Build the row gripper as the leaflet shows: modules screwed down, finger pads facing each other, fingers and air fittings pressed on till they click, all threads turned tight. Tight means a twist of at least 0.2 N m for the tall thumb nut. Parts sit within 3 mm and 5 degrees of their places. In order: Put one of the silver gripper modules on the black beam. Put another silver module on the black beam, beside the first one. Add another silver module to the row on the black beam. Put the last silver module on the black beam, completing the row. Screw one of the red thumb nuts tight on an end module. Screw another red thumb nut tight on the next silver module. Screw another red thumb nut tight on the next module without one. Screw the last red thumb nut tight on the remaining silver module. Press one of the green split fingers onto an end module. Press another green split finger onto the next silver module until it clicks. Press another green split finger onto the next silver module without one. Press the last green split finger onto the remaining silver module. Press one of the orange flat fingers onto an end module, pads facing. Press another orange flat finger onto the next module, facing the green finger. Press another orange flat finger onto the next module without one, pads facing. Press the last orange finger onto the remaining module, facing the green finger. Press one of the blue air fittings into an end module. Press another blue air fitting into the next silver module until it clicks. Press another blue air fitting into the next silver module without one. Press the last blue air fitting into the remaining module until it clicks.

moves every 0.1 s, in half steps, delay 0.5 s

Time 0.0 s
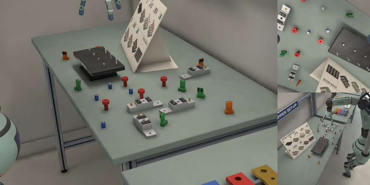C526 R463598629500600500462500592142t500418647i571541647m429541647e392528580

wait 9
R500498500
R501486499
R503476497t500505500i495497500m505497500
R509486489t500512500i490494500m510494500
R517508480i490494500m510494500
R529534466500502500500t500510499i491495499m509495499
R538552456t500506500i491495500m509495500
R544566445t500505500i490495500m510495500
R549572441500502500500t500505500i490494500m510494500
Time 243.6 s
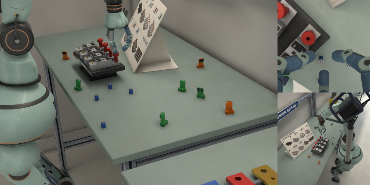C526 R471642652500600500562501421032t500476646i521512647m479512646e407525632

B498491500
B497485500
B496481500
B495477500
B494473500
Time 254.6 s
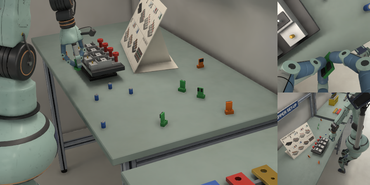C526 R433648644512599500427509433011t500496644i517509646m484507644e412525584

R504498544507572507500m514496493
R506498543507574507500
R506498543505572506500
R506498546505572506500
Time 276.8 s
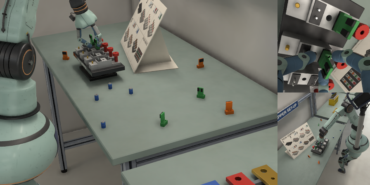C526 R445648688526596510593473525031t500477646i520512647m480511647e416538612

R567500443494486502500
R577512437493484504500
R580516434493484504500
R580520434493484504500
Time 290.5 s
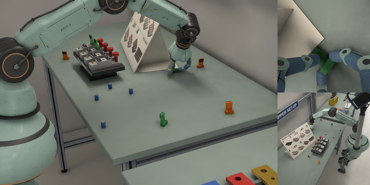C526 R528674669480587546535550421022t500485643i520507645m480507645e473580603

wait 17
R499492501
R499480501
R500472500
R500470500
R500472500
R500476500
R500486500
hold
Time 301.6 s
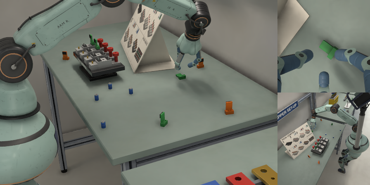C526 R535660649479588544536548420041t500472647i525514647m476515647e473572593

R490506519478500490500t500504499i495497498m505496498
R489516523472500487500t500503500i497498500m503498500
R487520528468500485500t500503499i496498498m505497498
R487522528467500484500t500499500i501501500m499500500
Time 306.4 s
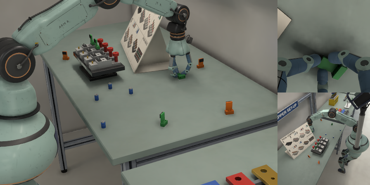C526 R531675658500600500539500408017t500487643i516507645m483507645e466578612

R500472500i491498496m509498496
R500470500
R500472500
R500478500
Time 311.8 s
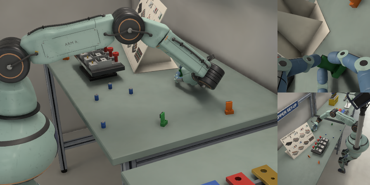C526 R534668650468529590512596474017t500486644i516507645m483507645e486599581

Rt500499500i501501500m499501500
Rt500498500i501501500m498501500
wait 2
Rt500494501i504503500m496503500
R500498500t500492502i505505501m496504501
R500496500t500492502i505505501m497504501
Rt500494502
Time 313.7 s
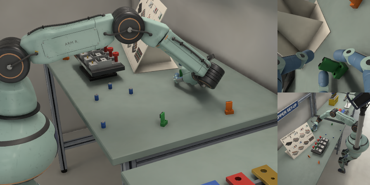C526 R534668650468529590512596474037t500474646i523513646m477513647e486598580

R504470489
R502470493
R500482497
R500494500
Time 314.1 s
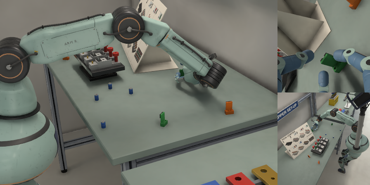C526 R536665645468529590512596474037t500474646i523513646m477513647e486596578

hold
hold
R500500500493500498500m501500500
R500498503488500495500t500503499i496498498m505498498
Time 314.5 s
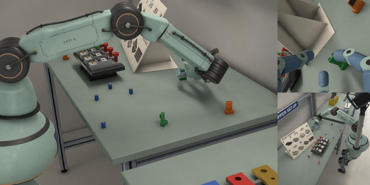C526 R537659643468529590512596474037t500474646i523513646m477513647e486592577

R498498507479500492500t500502500i498499500m502499500
R495498510472500490500t500503499i496498499m503498499
R495496512469500490500t500505499i493496498m506496498
R496498511468500488500t500501500i499500500m501499500
R496498511465500488500t500503500i496498499m504498499
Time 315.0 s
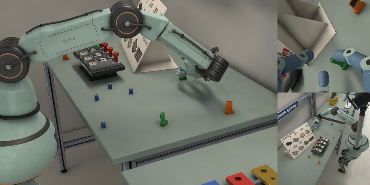C526 R537659643468532589513595471037t500474646i523513646m477513647e485590577

R495496512464500487500t500497501i504502502m496502502
R495496512464500487500
R495496512465498488500
R495498512467498487500
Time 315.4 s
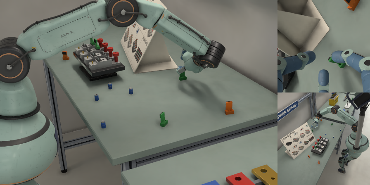C526 R536659645471551581520586453026t500478645i517510645m482510645e481580581

R496498514467500487500
R496498514465500488500
R495498512465500488500
R495498512465498488500
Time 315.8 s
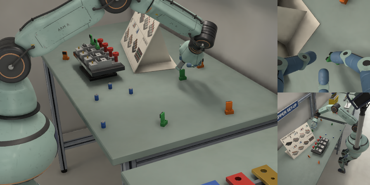C526 R535659647477572565527569433030t500477646i520511646m480511646e475572587

R494498514465498488500
R495500515465500488500
R495500515467500487500
R495502512468498488500
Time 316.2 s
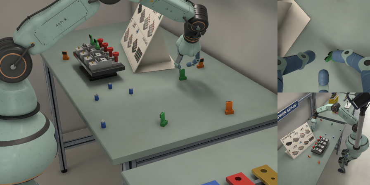C526 R534659649484588545533547418032t500476646i521512647m479511647e470567593

R496502511471498488500
R497504508476500492500
R498504507485500495500
hold
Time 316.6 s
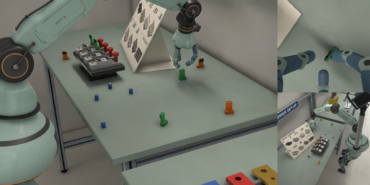C526 R534659651493598521537522410032t500476646i521512647m479511647e467567601

R500502500499500499500
hold
hold
R499518496499504501500
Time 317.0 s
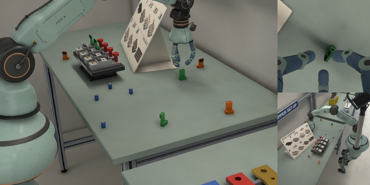C526 R533660653500600502538502408032t500476646i521512647m479511647e465569607

R499534493499506501500
R500540494500504500500
R500536497t500505500i496498500m505498500
R499534499t500510500
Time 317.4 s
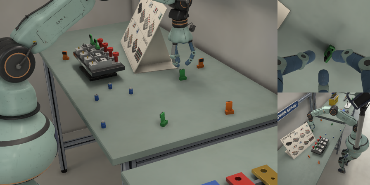C526 R533660653501600500538500408032t500476646i521512647m479511647e465569607

R500530500t500504500i496498500m505498500
R500518500t500504500i499500500m502499500
Rt500501499i497498498m504498498
R500502500t500505498i491495496m509495496
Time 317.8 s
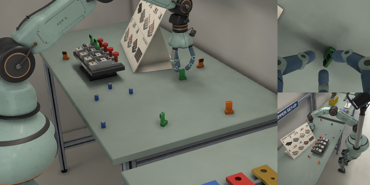C526 R533667652500600500536500407032t500476646i521512647m479511647e466572607

Rt500507497i489494495m511494495
Rt500509496i484492492m516492492
Rt500507496i483493492m517493491
hold
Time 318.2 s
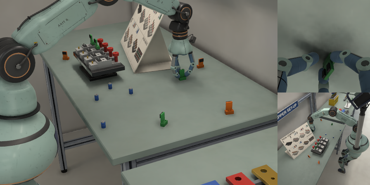C526 R533672652500600500536500407023t500483646i518510647m483510647e467574608

Ri483496492
hold
hold
hold
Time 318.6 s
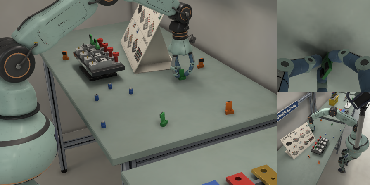C526 R533672652500600500536500407015t500491643i518505646m483505646e467574608

R500480500
R500458500
R500430500
R500410500
R501394501
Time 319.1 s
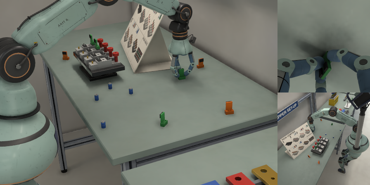C526 R533672652500600500536500407013t500492641i518504646m483503646e467574608

R499392501
R494390502500498500500
R484394503500492500500
R461408510500478500500
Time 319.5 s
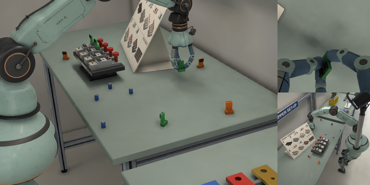C526 R533658652501600500536500407013t500493641i518504646m483503646e464568606

R435428517499462501500
R412454524500450500500
R401480527500444500500
R395494526500440500500
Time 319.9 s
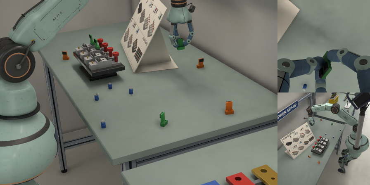C526 R531634652501600500538500408013t500493641i518504646m483503646e459560604

R394498528500438500500
R394498528500438500500
R394500528500438500500
R394500528500440500500
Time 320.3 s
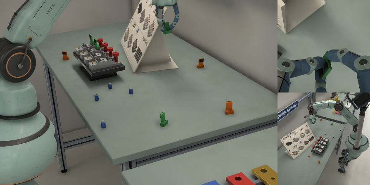C526 R514624657502600501567499426013t500493641i518504646m483503646e447547602

R392500529499438499500
R392500529499438499500
R395506526500440500500
R402522525500444500500
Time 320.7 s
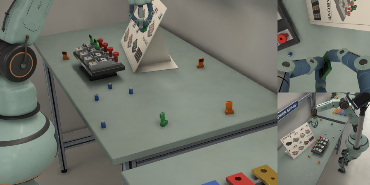C526 R491624663502600501594498465013t500493641i518504646m483503646e434538599

R412542524500450500500
R435564517500464500500
R461578510500478500500
R483568505500490500500
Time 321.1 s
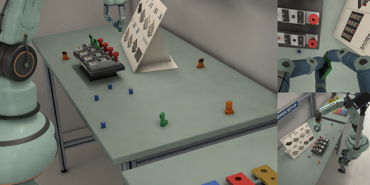C526 R467624669503600502599496510013t500493641i518504646m483503646e424532597

R496548501
R500526500501500501500
hold
hold
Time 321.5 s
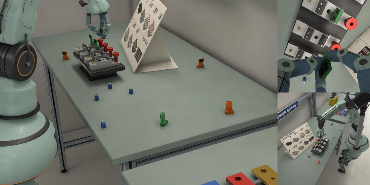C526 R453637672504600503592495538013t500493641i518504646m483503645e421533601

hold
R500502500
R499506499500498497500
R499510499502498496500
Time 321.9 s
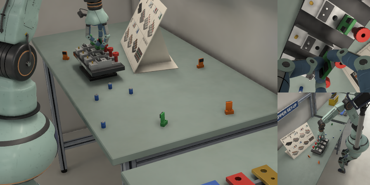C526 R452644673503600503592496539013t500493641i518504646m483503645e422535603

R499510499502498496500
R499510499
R500510500
R500510500
R500510500
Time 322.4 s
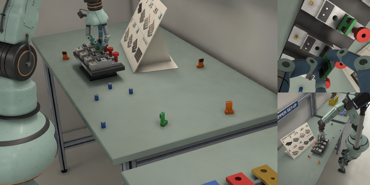C526 R452644673504600503591495540013t500493641i518504646m483503645e422535603

R500508500
R500504500
hold
hold
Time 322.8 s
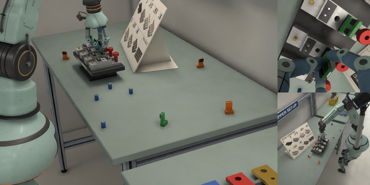C526 R452647673506600504591493541013t500493641i518504646m483503645e422535604

R500504500t500503499i481495491m519496491
R500510500i480495490m519496490
R500514500
R499518499t500503498
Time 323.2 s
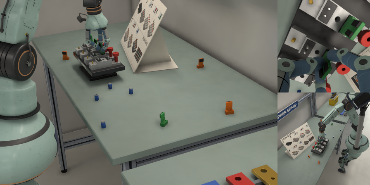C526 R452648673506600504591493541013t500493641i518504646m483503645e422535604

R499518499
hold
R499518499
hold
R499520499
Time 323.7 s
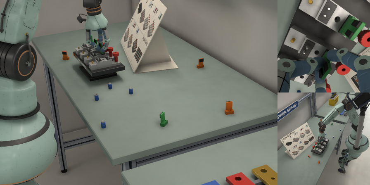C526 R452648673506600504591492540013t500493641i518504645m483503645e423536605

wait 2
R500502500499500501500
hold
R501498499
R500492497m520496491
R499488499
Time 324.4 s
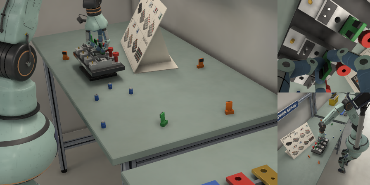C526 R452649673507600505591492540013t500493641i518504645m483503644e423536605

R500486500
hold
hold
hold
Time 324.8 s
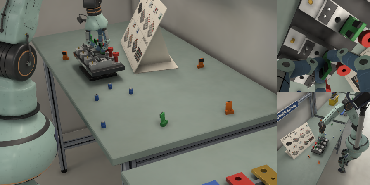C526 R452649673506600504591493541013t500493641i518504646m483503645e422536604

Rt500502499i483494491m516495491
R500492497t500495502i491499496m508499496
Rt500487504i500504500m499505500
R499496499t500486504i504506501m494508502
Rt500488503i504507501m494508502
Rt500494501i503507500m496508501
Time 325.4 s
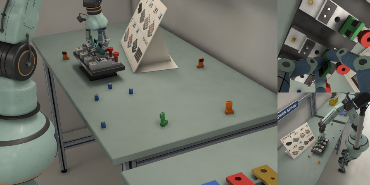C526 R452648673506600504591493541013t500493642i518504646m483503646e422535604

Ri500504500m499504500
Rm501502500
hold
hold
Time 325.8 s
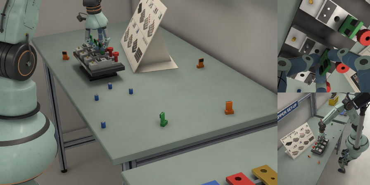C526 R452647673506600504591493541025t500480646i520507646m481507646e422535604

R501480499
R503460495
R510452481500504500500
R518458463499510501500
R531480438500516503500
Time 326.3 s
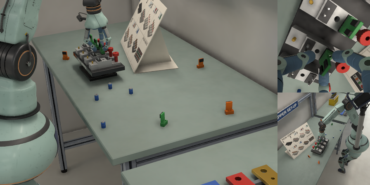C526 R452647673506600504591493541032t500476646i520512646m479512647e422535604

R543504419500520503500
R548516409499520501500
R548520407499522501500
R548522404499524501500
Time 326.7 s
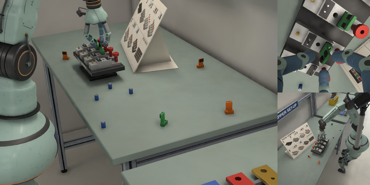C526 R453639670506600504592493539032t500476646i520512646m480512647e420532597

R548520404499524501500
R548520404499522501500
R550522405499522501500
R550522402499524501500
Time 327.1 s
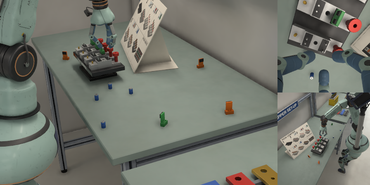C526 R463640652505600503597495525032t500476646i520512646m480512647e421529588

R548522404499524501500
R548522404499522501500
R551522404497522500500
R550522405497522500500
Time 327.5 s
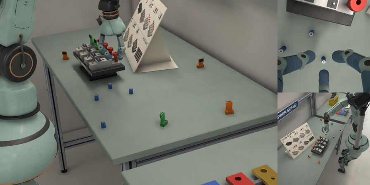C526 R473644631503600503600496508032t500476646i520512646m480512647e423527582

R548522404499524501500
R550522402499524501500
R551522404496522501500
R551522404496522501500
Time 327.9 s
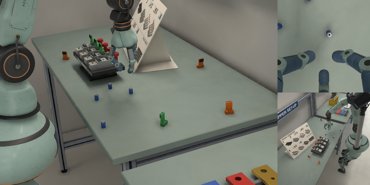C526 R484649610502600503599498490032t500476646i520512646m480512647e427528578

R550522405497522500500
R547522408497522500500
R543520416497520500500
R533518438497516500500
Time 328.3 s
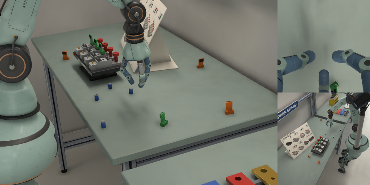C526 R494654589501600502596500473032t500476646i520512646m480512647e435531574

R522516459497510500500
R510510481
R503504495
R500500500500500500500
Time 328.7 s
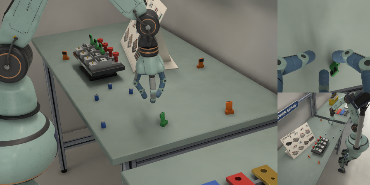C526 R505659569500600501590500457032t500476646i520512646m480512647e444535568

hold
hold
R500516500
R499530501
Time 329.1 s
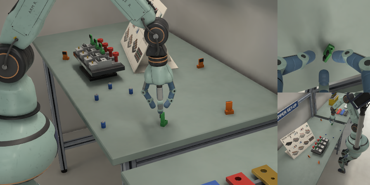C526 R509661561500600500588500452032t500476646i520512646m480512647e448537566

R499534501
R500534500t500505500i496497500m504497500
R500532500t500509500i492495500
R500528500t500504500i497498500m504497500
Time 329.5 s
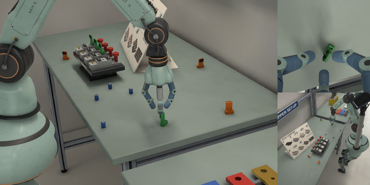C526 R509662561500600500588500452032t500476646i520512646m480512647e449538566

R500516500t500504500i501500500m501500500
Rt500501500i497499499m504499499
Rt500505498i491496496m509496496
Rt500507497i488494495m512494495
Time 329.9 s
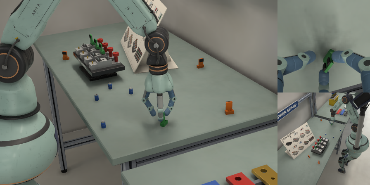C526 R508670561500600500588500452025t500480646i518510647m482510647e453541566

Rt500509495i484492492m516492492
Rt500508496i483493491m517493491
Ri482494491m517494491
Rt500502499
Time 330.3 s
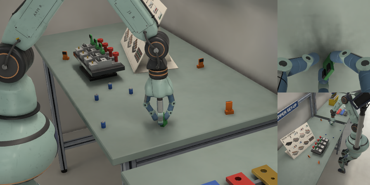C526 R508672561500600500588500452021t500484646i518509647m482509647e454542566

hold
hold
hold
R498484504
